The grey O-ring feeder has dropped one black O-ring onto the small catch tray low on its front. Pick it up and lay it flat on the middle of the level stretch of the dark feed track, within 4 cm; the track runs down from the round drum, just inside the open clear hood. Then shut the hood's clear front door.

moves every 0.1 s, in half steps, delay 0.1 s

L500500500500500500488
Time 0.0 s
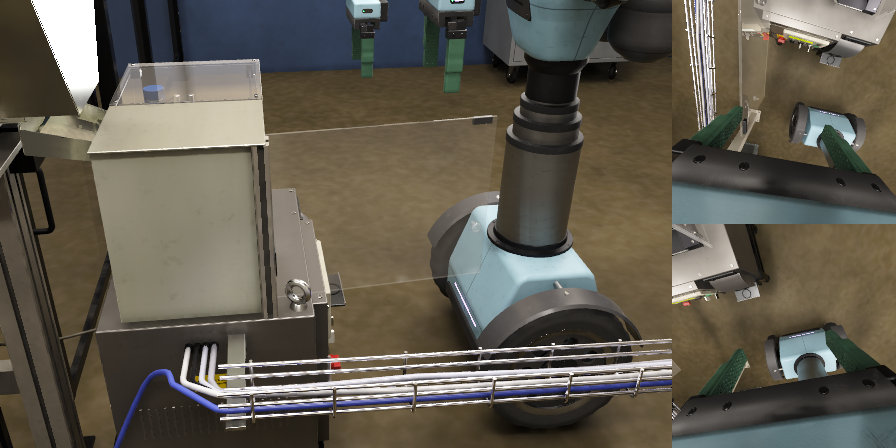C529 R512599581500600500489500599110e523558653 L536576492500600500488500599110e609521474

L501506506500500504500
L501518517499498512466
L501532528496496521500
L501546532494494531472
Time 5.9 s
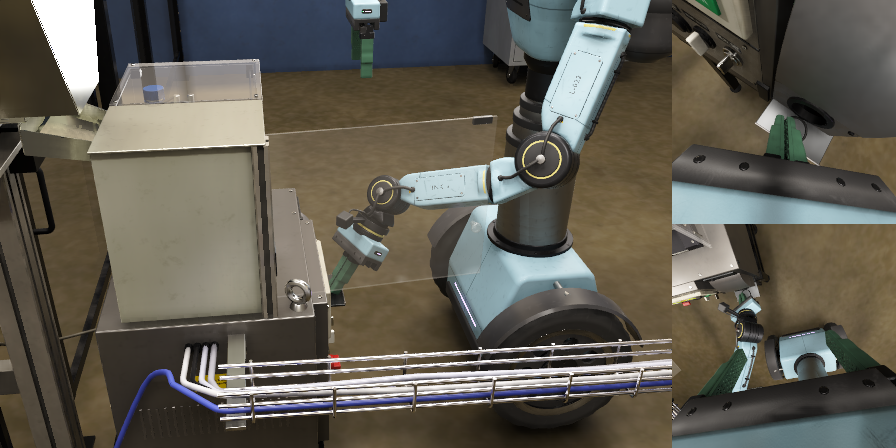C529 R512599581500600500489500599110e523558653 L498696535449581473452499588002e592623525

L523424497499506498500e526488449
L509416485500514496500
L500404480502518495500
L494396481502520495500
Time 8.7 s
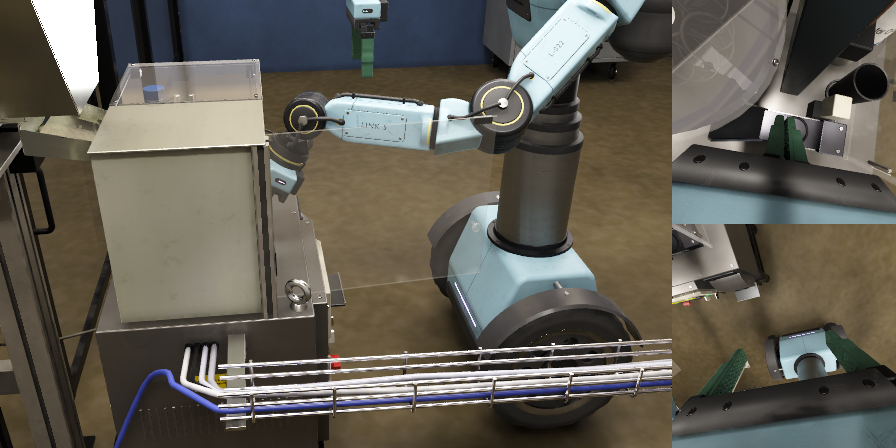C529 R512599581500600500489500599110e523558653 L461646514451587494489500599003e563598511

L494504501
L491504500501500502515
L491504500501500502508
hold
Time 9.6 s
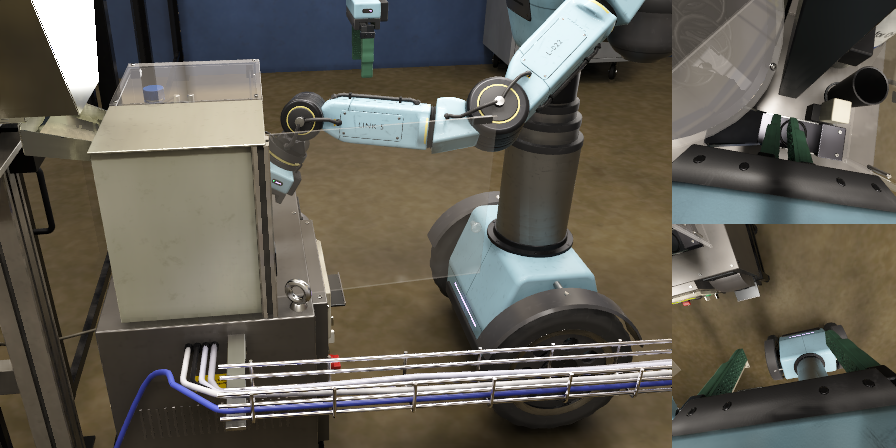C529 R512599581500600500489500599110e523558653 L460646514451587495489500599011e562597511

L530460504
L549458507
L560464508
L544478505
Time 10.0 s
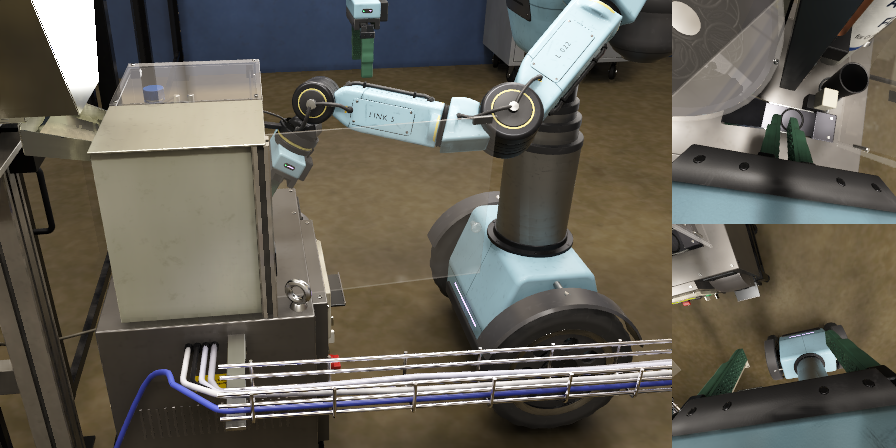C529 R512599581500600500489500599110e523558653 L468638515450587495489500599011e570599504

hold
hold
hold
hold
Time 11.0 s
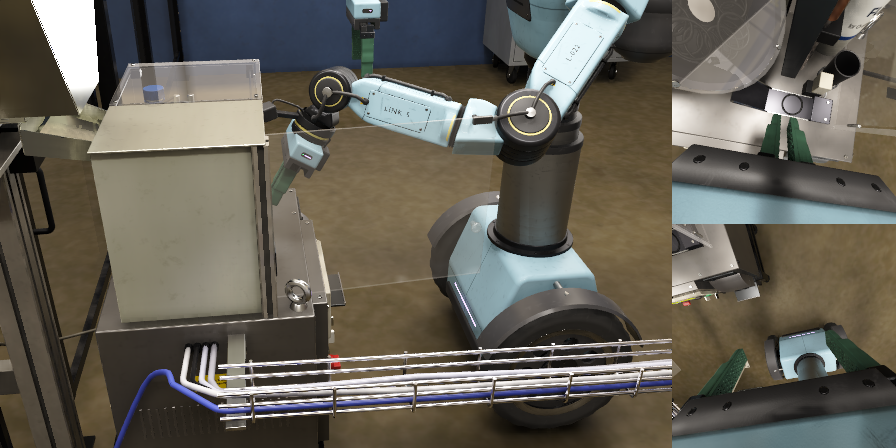C529 R512599581500600500489500599110e523558653 L472636516451587495489500599011e571599503

L524474496498494501503
L551446493498490501497
L568432492499488503497
L572428490501486502497e542482456
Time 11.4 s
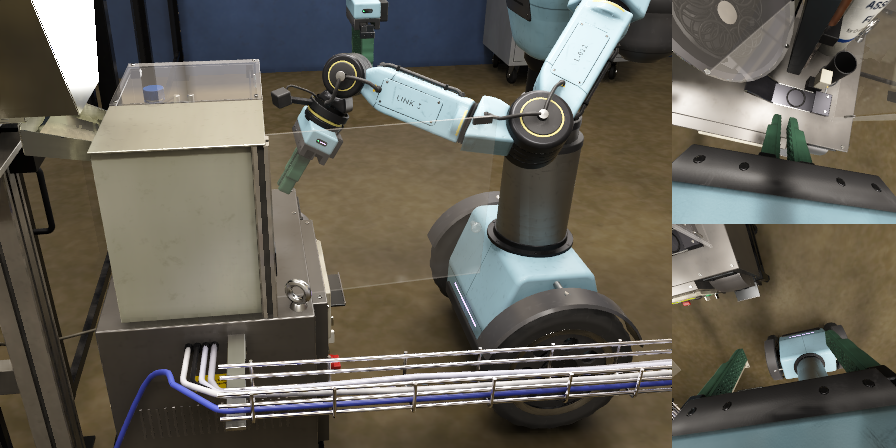C529 R512599581500600500489500599110e523558653 L481627515450586491483500599011e577598497

L574424485501484502497
L575422478498484501497
L579420470498482501500
L579418461499478503497
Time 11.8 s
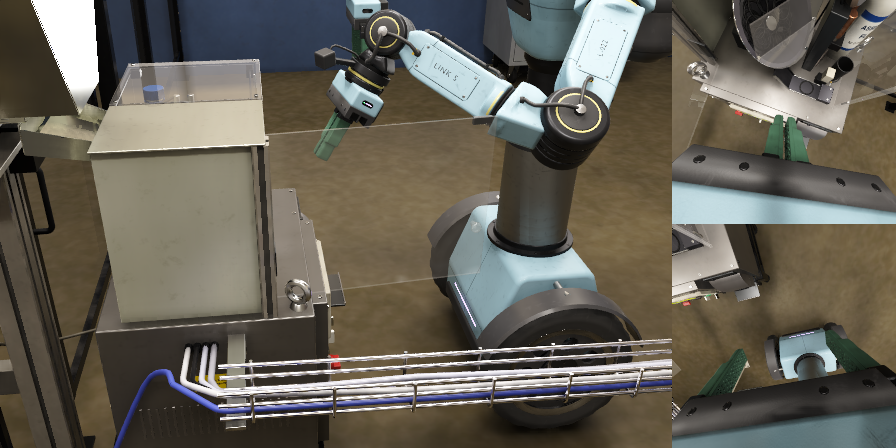C529 R512599581500600500489500599110e523558653 L498610510450585484471501596000e586593488

L572422451499476503500
L567426444498476501500
L562428442499476503500e543436453
L561430440499474503500e553414446
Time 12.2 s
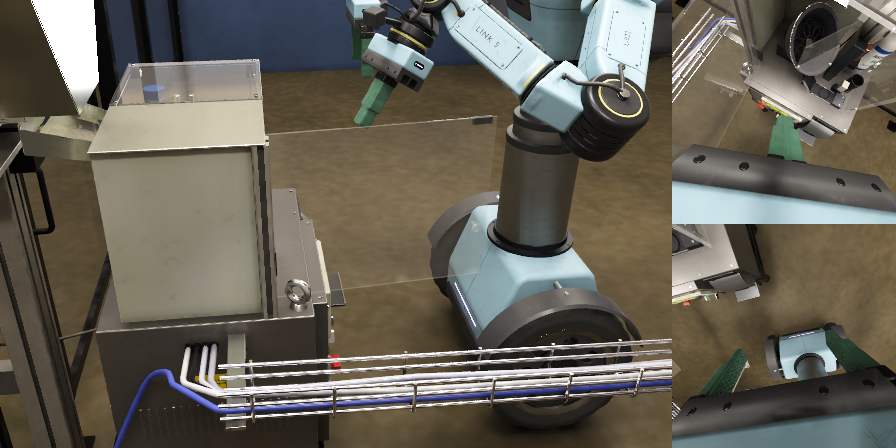C529 R512599581500600500489500599110e523558653 L512594499451584474454501589000e595583478

L563430435499474503500e563404450
L558438433499476503500e565420465
L546454436501484502500e561446480
L535470441500490500500e557448486
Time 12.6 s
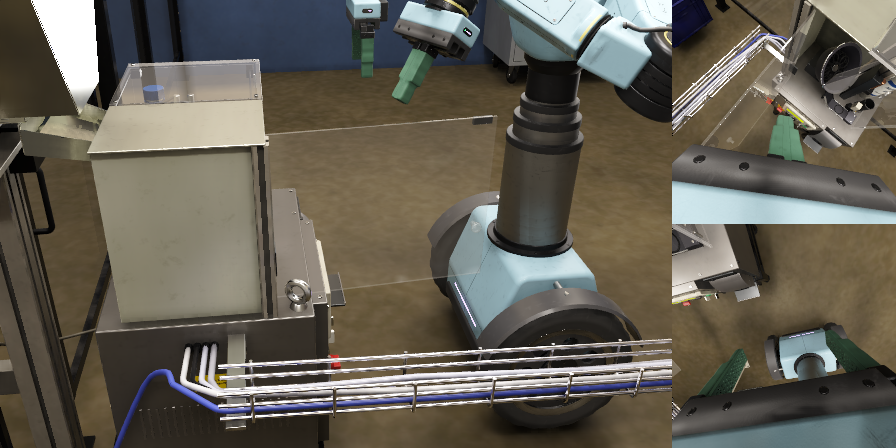C529 R512599581500600500489500599110e523558653 L525580485454582466440500580000e609566470

L529476446500492500500e554450489
L525480437498494501500
L524492415
L523514407500498500500
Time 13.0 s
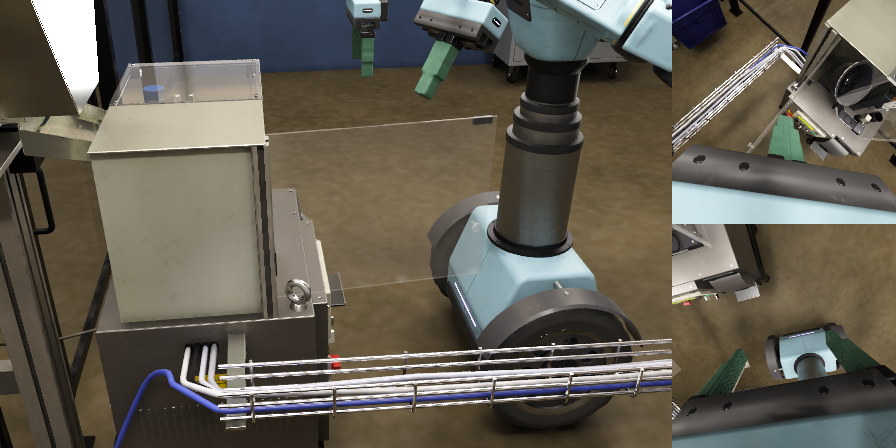C529 R512599581500600500489500599110e523559653 L530577470455582464437500578000e617567470

L520534421
L515548450
L507562482
L499558512
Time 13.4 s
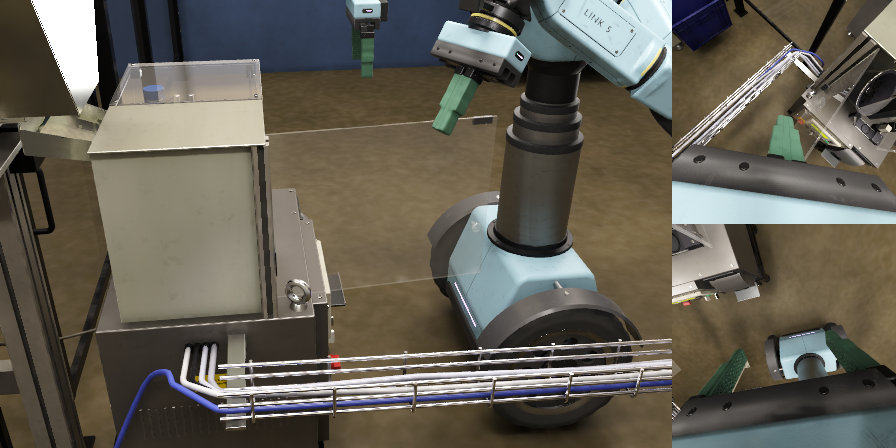C529 R512599581500600500489500599110e523559653 L533587459455582464437500578000e621581475

L491542534
L487522549500504500500
L486506557500506500500e491488495
L482498564500508500500
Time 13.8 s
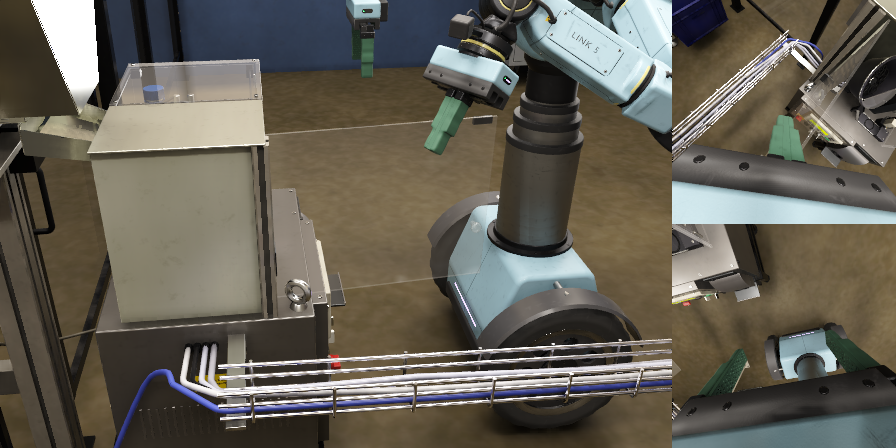C529 R512599581500600500489500599110e523558653 L531592468455582465439500579000e620583475

L478496575500510500500
L470498585502514499500
L459498590500516500500
L449500592500516500500e424504505
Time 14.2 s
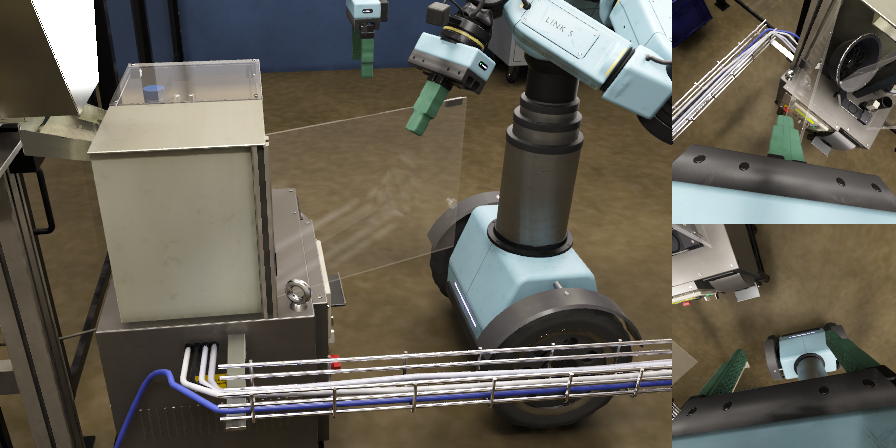C529 R512599581500600500489500599110e523558653 L524592486452582469446501584000e612577473

L440500587503518501500e406536526
L429500581503518501500e401542537
L419498575500520500500e399534544
L414496564500520500500
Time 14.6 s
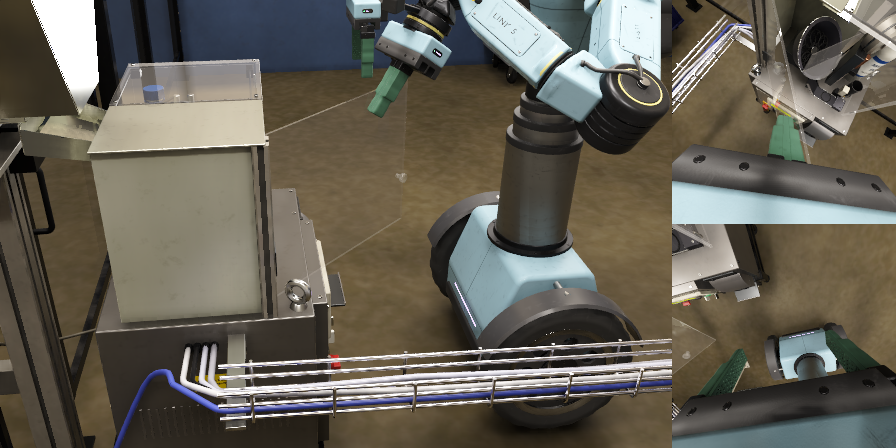C529 R512599581500600500489500599110e523558653 L510592504448582476458500591000e591584480

L410498553500518500500
L410500539501518502500
L414500527501516502500
L426500515501514502500
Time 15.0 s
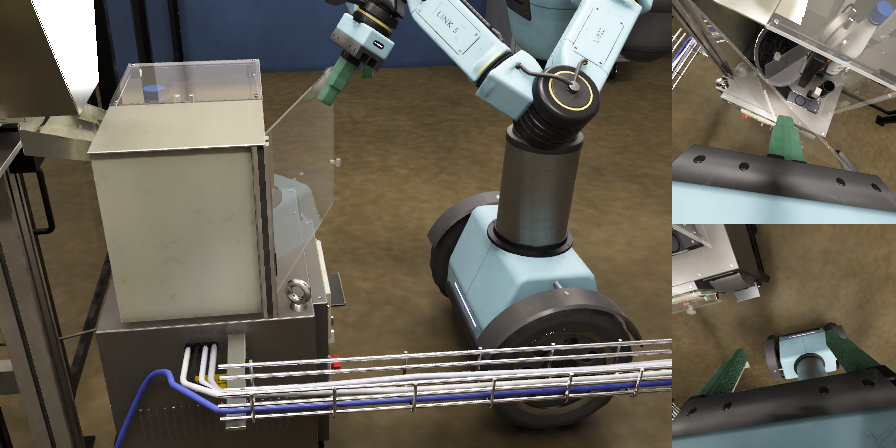C529 R512599581500600500489500599110e523558653 L490592513446582483470500595000e574586490

L439500509501510502500
L451500504500508500500
L465502500500506500500
L473502499501504502500
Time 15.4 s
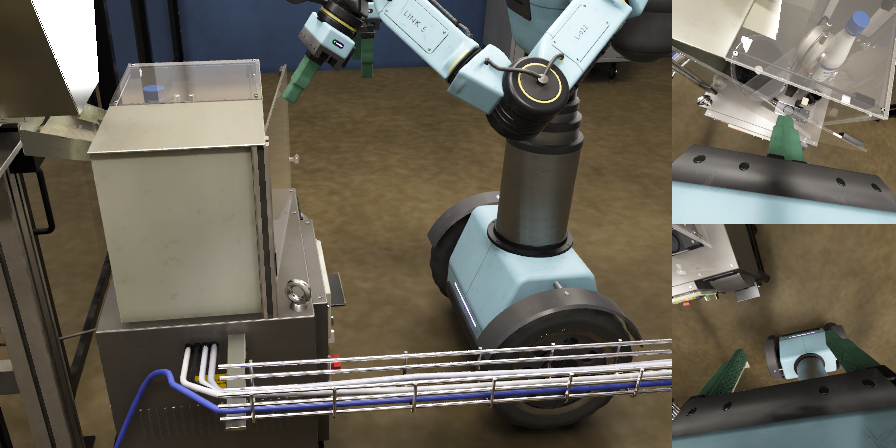C529 R512599581500600500489500599110e523558653 L479592515445583486476500597000e567584494

L479500498501504502500
L482500499
L485502500500502500500
L487502501500504500500
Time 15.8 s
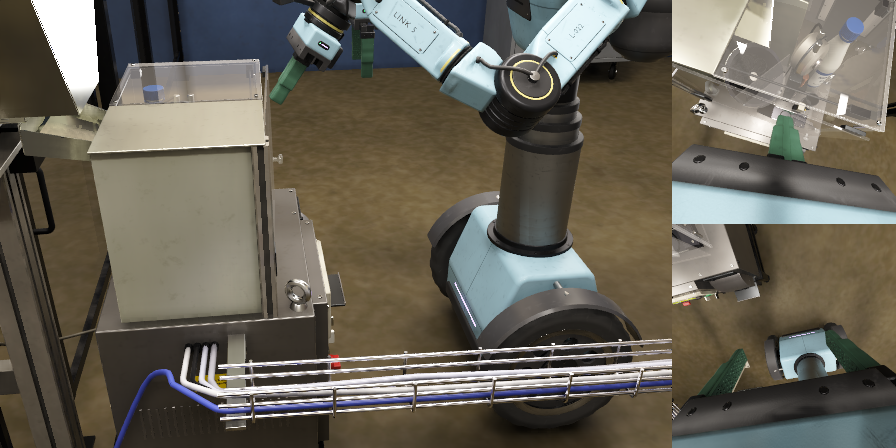C529 R512599581500600500489500599110e523558653 L475592515444582488478500598000e565584496

L487500501
L489500500
hold
hold
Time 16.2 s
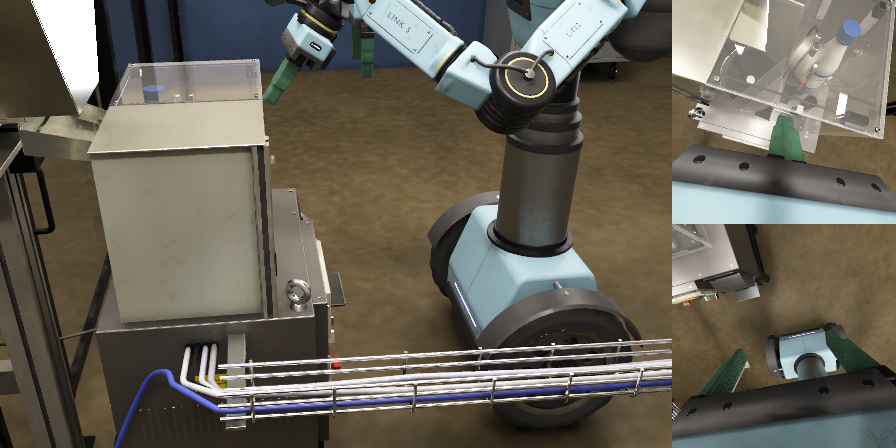C529 R512599581500600500489500599110e523558653 L473592515444582489480500598000e564583497

hold
L521498502500500500507
L544496505500500500540
L569488507500500500540
L582484508500500500540
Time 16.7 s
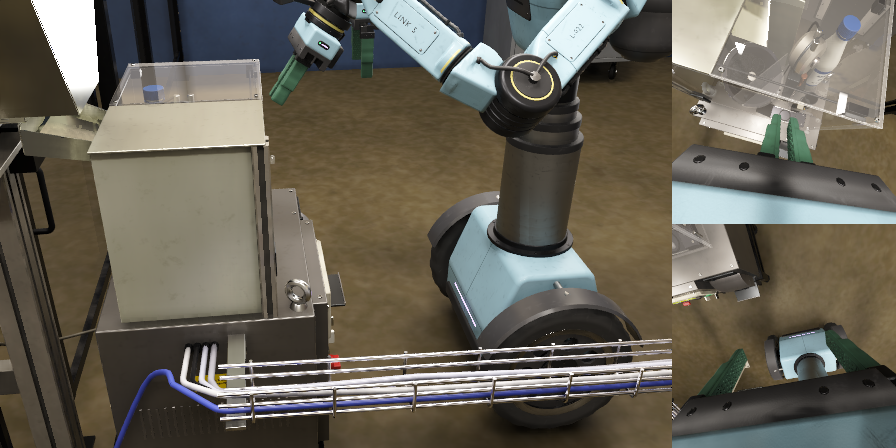C529 R512599581500600500489500599110e523558653 L479591515444582489480500598025e569585493

L579484505500500500540
L561488504499500498530
L532494503
L512498501
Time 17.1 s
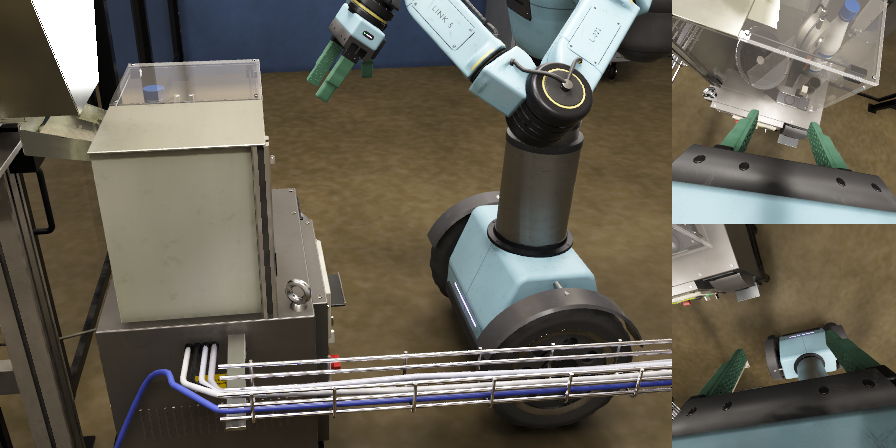C529 R512599581500600500489500599110e523558653 L494588517444582488480500598077e576585488

hold
hold
hold
hold
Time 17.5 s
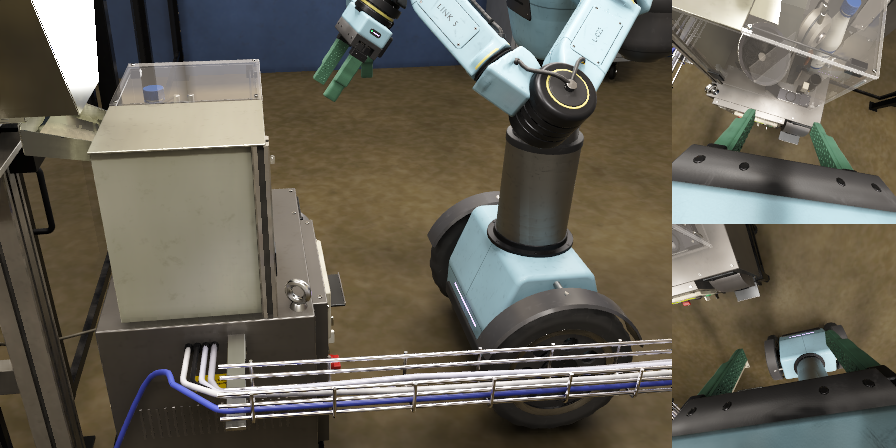C529 R512599581500600500489500599110e523558653 L495588517444582488480500598077e576585488

hold
hold
hold
hold
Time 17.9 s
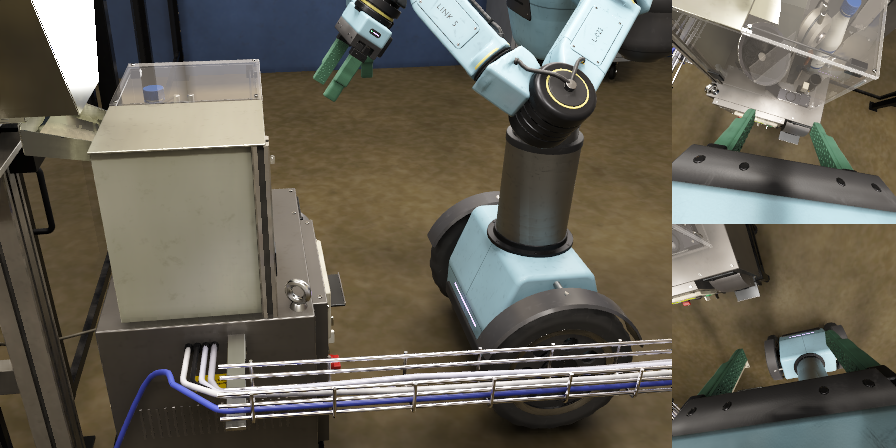C529 R512599581500600500489500599110e523558653 L495588517444582488480500598077e576585488

hold
hold
hold
hold
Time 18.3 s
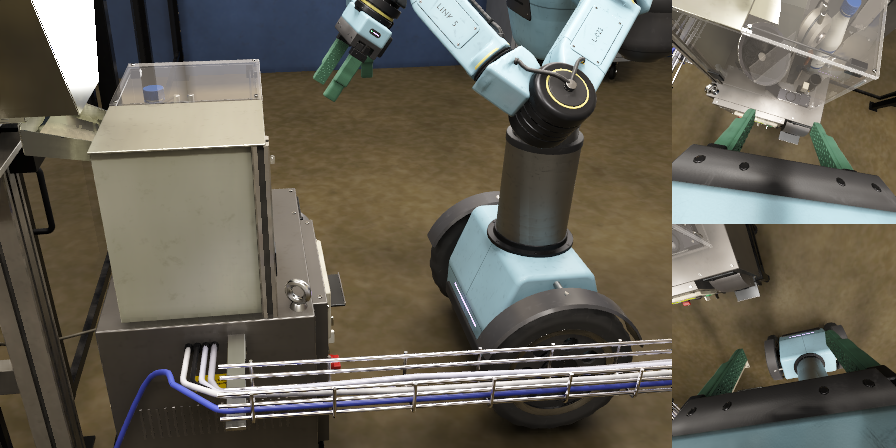C529 R512599581500600500489500599110e523558653 L495588517444582488480500598077e576585488

done
